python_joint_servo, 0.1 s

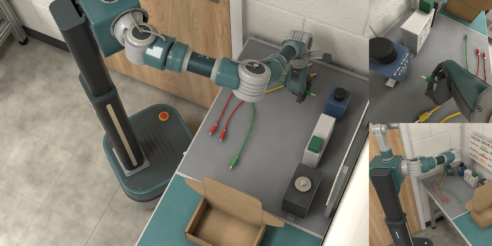R joints 80 51 -109 79 -106 84 9, 539 -383 44, 37 -10 -92, -81 -52 -27, 0, tips 18 38 105, 18 61 106, 6 45 62, -10 43 56, -22 42 50. Torso joints 748. Base. Camera -145 -1154 1845, 13 44 -89, 88 -46 -10
arm.servo_j([1.400, 0.883, -1.911, 1.376, -1.844, 1.470, 0.150])
arm.gripper.move(0.000)
arm.move_thumb(0.018, 0.038, 0.105)
arm.move_index(0.018, 0.061, 0.106)
arm.move_middle(0.006, 0.045, 0.062)
arm.move_ring(-0.010, 0.043, 0.056)
arm.move_little(-0.022, 0.042, 0.050)
torso.move(0.748)
base.move(0.000, 0.000, 0.000)

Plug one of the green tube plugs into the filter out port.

arm.servo_j([1.384, 0.873, -1.913, 1.363, -1.851, 1.455, 0.153])
arm.move_thumb(0.022, 0.058, 0.091)
arm.move_index(0.023, 0.040, 0.094)
arm.move_middle(0.006, 0.045, 0.063)
arm.move_little(-0.021, 0.041, 0.051)
